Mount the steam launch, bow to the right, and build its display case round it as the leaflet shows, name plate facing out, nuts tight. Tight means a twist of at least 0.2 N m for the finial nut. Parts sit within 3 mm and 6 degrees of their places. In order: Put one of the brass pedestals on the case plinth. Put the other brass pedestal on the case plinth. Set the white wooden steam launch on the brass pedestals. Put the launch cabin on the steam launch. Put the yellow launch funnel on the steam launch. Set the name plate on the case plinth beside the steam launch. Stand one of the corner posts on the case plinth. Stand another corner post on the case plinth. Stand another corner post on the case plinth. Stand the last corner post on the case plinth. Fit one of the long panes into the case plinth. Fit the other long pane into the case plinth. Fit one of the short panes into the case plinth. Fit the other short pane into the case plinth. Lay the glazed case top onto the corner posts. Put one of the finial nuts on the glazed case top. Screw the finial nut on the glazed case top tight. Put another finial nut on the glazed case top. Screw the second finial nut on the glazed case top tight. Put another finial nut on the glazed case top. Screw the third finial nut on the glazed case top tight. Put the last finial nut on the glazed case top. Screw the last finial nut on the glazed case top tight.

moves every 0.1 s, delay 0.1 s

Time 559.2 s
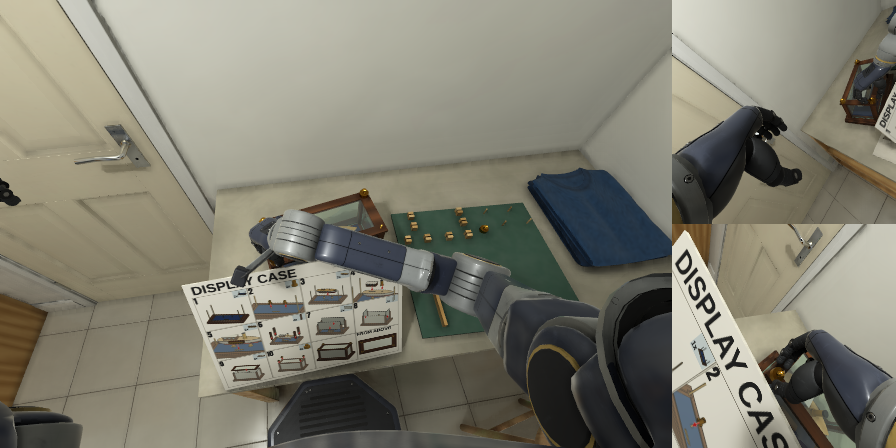C556 R463649326501600500424501565025t515527625i523567625m506567625r490540566l478539559e559617299 L385580302508598520465521409066t515494625i521413625m504413625r488412622l473411609e381590218 E491556

R502499500500451501500
R502498501500452501500
R502499500499451500500t500506500i500495500m500495500
R502501500499449500500
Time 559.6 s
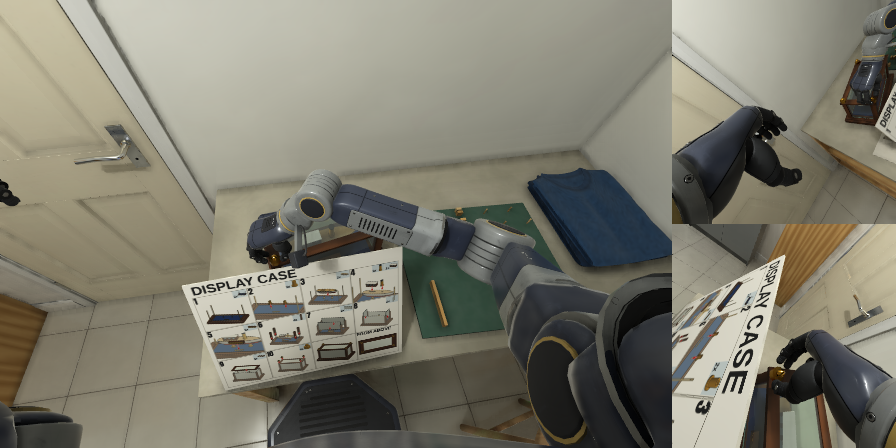C556 R464649326501600501400501495025t515527625i523567625m506567625r490540566l478539559e564606309 L385580302508598519465521409066t515494625i521413625m504413625r488412622l473411609e381590218 E491556

R501502500499459502500t500506500i500495500m500495500
R500505499t500502500i500499500m500499500
R501506499500507500500t501507498i500497499m500497499r500501499
R502506499500531499500r500501498l501501498e521512488
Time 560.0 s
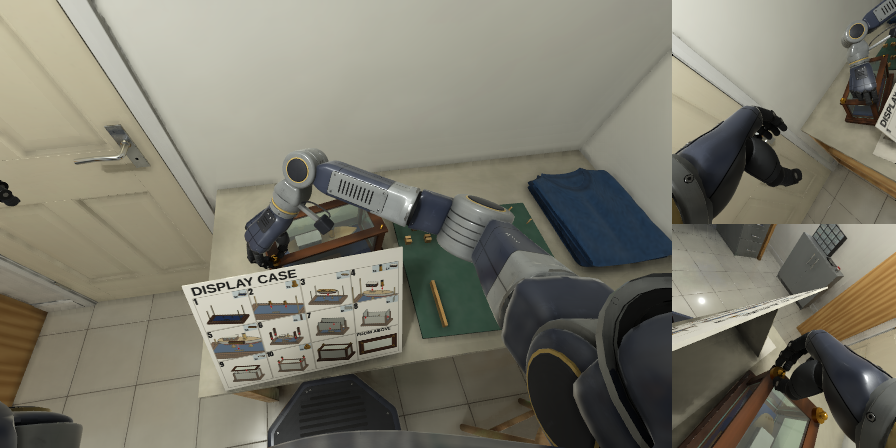C556 R464650326500600500418500443015t515531625i523562625m506562625r490540566l478539559e555601314 L385580302508598519465521409066t515494625i521413625m504413625r488412622l473411609e381590217 E491556

R502505498500545500500r500500497e527516483
R501505498500548500500r500500497l501501498e522519480
R500505498500547500500l500500498e511522478
R499504498500547500500t503507498
